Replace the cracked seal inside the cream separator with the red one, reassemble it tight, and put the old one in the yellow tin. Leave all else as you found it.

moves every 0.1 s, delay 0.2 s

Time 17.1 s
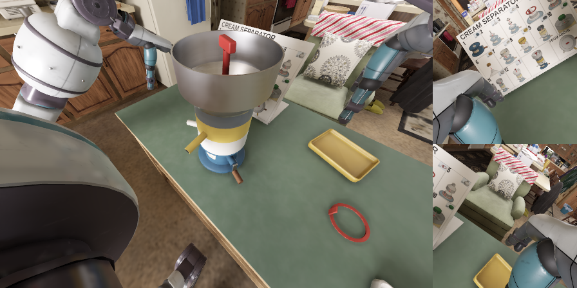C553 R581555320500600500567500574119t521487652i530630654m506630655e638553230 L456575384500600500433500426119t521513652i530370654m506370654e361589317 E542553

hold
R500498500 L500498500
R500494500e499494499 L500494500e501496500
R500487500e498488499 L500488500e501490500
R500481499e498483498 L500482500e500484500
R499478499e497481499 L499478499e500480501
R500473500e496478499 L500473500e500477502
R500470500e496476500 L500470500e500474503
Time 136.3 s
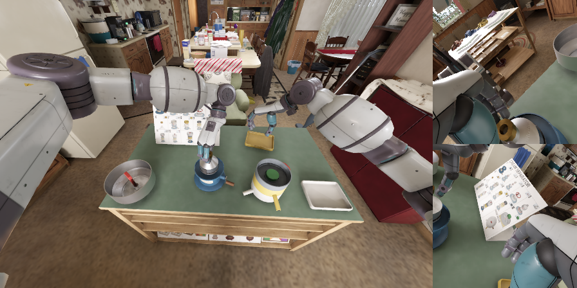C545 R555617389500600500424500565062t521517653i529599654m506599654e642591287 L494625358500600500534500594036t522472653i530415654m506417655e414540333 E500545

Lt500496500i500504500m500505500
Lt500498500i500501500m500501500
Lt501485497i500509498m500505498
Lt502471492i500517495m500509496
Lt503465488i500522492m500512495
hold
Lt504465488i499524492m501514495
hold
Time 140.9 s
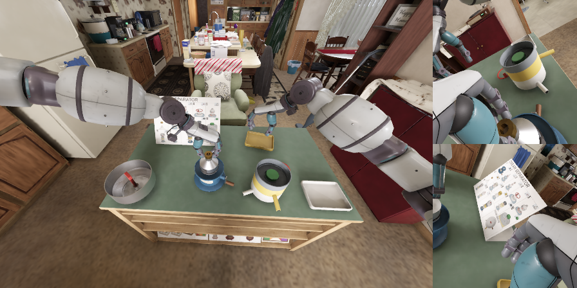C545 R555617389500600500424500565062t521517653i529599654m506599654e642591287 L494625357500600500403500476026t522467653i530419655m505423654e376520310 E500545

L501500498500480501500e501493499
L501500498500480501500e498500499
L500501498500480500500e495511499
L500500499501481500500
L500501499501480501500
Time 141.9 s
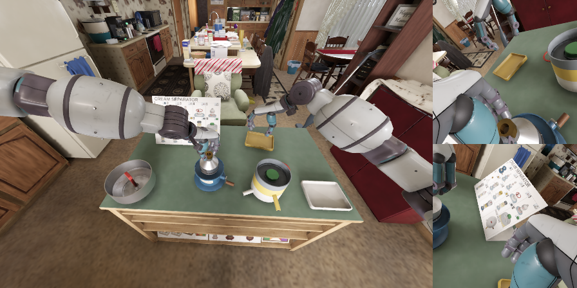C545 R555617389500600500424500565062t521517653i529599654m506599654e642591287 L494625357500600500439500420026t523467653i530419655m505423654e374528310 E500545

L500500499500480501500e511506509
L500500500500480501500
L501500499500480501500
L501499499500481501500
L501499499500481501500e517501513
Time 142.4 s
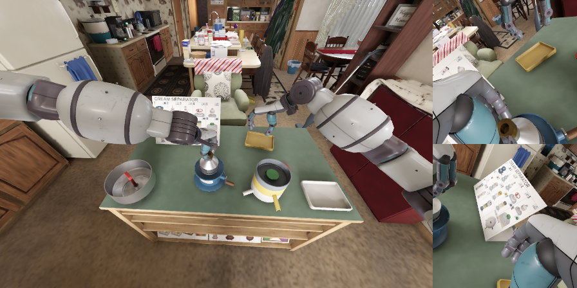C545 R555617389500600500424500565062t521517653i529599654m506599654e642591287 L494625358501600500470500405026t523467653i530419655m506423654e378531314 E500545

L501499499500480501500e519499513
L501499499500480501500e521500514
L502498500500480501500
L501500499499481501500t504465487i498525490
L500498499499481501500
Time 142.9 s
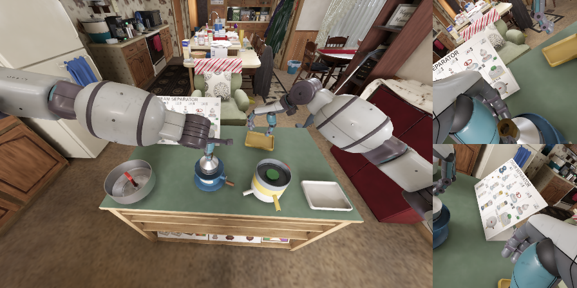C545 R556616389500600501424499565062t521517653i529599654m506599654e643591287 L495625357501600501503501400026t523467653i530419655m506422654e387532320 E500545

L500499499499480501500e521501511
L500498499500480501500e522501511
L501498500500480501500e521502511
L501499499499480501500e520505511
L501499500499480501500e519505510
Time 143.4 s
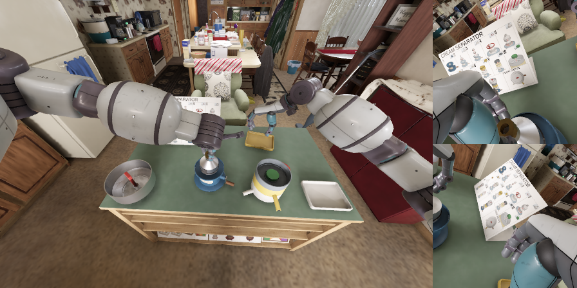C545 R556617389500600500424499565062t521517653i529599654m506599654e642591287 L494625358501600501536500407026t523467653i528418654m506423654e395535325 E500545

L501499501500481501500t502465487i501525491e519505509
L501499501500481501500e518506509
L501499500500481500500e517506508
L501499500499483500500e515502506
L501498501500487501500e514495505
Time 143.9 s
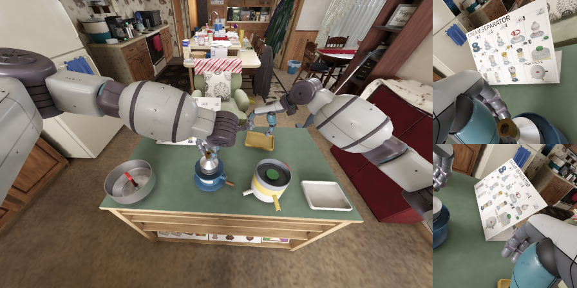C545 R555617389500600500424500565062t521517653i529599654m506599654e643591287 L494625358500600500562500422026t522467653i530419654m506422654e402537329 E500545

L501498500500492501500e510494503
Le505497502
hold
hold
L500498500
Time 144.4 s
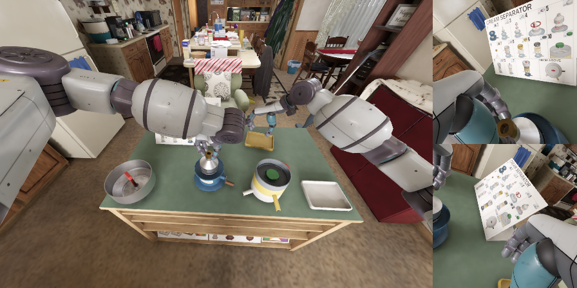C545 R555617389500600500424499565062t521517653i529599654m506599654e642591287 L495625358500600500576500435026t521467653i530419654m506422654e408537331 E500545

hold
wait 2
L500497500
hold
L500497500
L500497500
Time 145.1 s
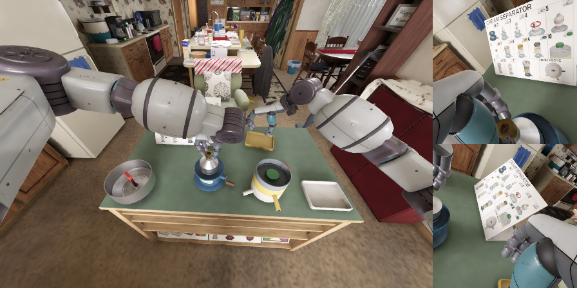C545 R555617389500600500424500565062t521517653i529599654m506599654e643591286 L494625358500600500576500435026t521467653i530419654m506422654e408536331 E500545

Lt505465488i499525491m500511496
L500497500
hold
hold
hold
hold
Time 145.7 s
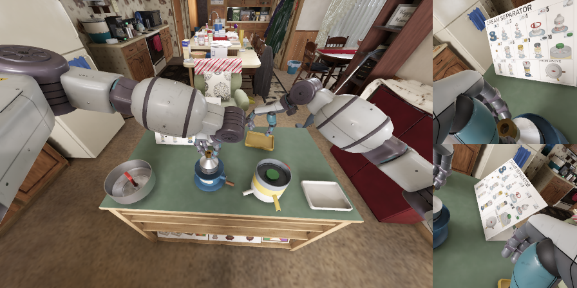C545 R555617389500600500424500565062t521517653i529599654m506599654e642591286 L494624358500600500576500435026t521467653i531419654m506422654e407536331 E500545

hold
L499499499
L499500499
hold
L500500500
L501500500
hold
L500499500
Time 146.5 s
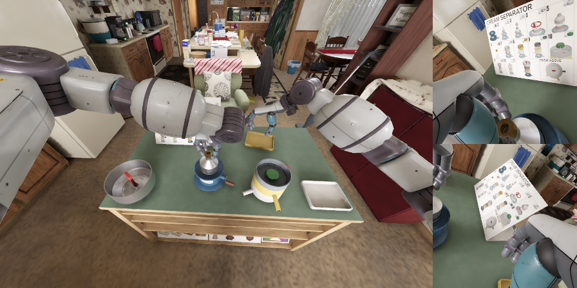C545 R555617389500600500424500565062t521517653i529599654m506599654e642591287 L494625358500600500576500435026t521467653i531419654m506422655e407537331 E500545

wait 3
Lt503482495i498513496m501506498
Lt501500500i500501500m500501500
Lt500501500i500499500m500499500
hold
Lt500499500i500499500m500499500
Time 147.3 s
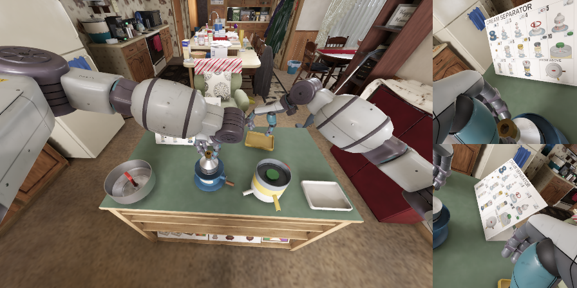C545 R555617389500600500424500565062t521517653i529599654m506599654e642591287 L494625358500600500576500435030t522470653i531417655m506421655e407537331 E500545

Lt500500499m500499500
Lt500504500i500496500m500495500
Lt500507500i500491500m500488499
Lt500509500i499488499m500485498
Lt500509500i499489500m500487499
Lt500505500i499495500m500493500
Li500499500m500498501
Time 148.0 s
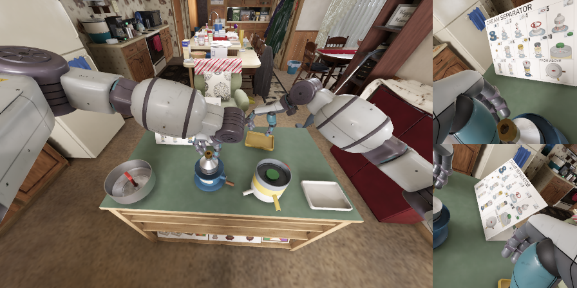C545 R555617389500600500424500565062t521517653i529599654m506599654e642591287 L494625358500600500576500435050t522477653i531406654m505407654e407537331 E500545

Li500501500
hold
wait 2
L501500500500509500500
L501501499500520500500e486492494
L501500499500533500500e475487488
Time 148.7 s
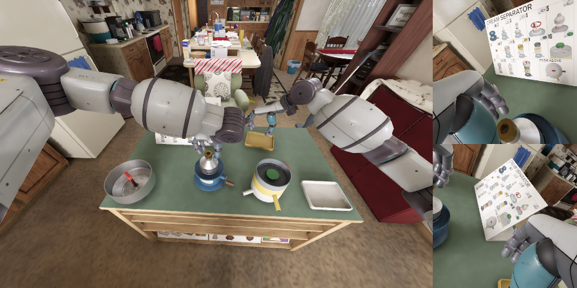C545 R555617389500600500424500565062t521517653i529599654m506599654e642591287 L494625358500600500574500433057t522481653i530404655m505403655e406536330 E500545

L500499499500542499500e464485482
L499499499500548499500e456487477
L498501499500549499500e453491474
L499499500500549499500e453492471
L499498500500548498500e457492470
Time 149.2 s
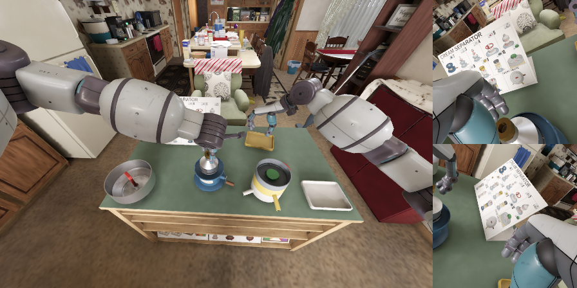C545 R555616389499600500424500565062t521517653i529599654m506599654e643591286 L495625357499600500513500401057t522481653i530404655m505404655e391530322 E500545

L499499499500549498500e462491471
L498501499499548498500e470488475
L498498500500543498500e483481482
L498500500499536498500
L499502499499532499500e507471497
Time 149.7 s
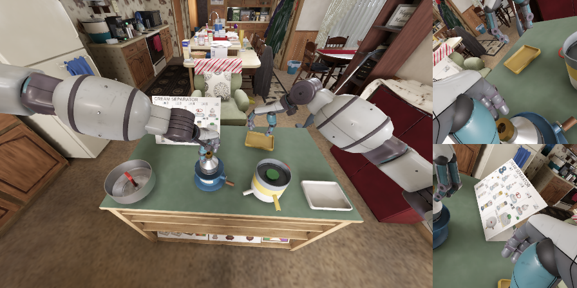C545 R556616389500600501424499565062t521517653i529599654m506599654e643591287 L494625357498600500437499423057t522481653i530404655m505404655e376523311 E500545

L500498502500527499500e516460501
Re501497499 L500497502500521499500e521461503
Re501501500 L499501501499518499500e512482503
L499500501499517499500e496509501
L499499502499517500500e484531499
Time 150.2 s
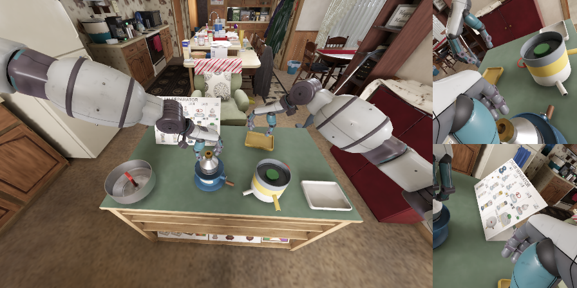C545 R555617389499600500424500565062t521517653i529599654m506599654e642591287 L494625357499600501409500458057t522481653i530404655m505404655e381509311 E500545

L499501500499520500500e478552499
L498500501500525500500e480558499
L498501499500529499500
L500499500500532499500
L501500501499538500500e513532514
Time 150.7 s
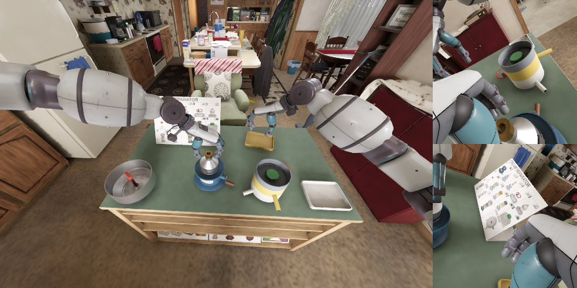C545 R556617389500600500424500565062t521517653i529599654m506599654e643590287 L494625357500600501400500495056t522481653i530404655m505404655e374531311 E500545

L501501501499543501500e524526521
L501501502499547501500e532519525
L500502501500548501500e538514527
L501500502500549501500e542508527
L500500501500548501500e545504526
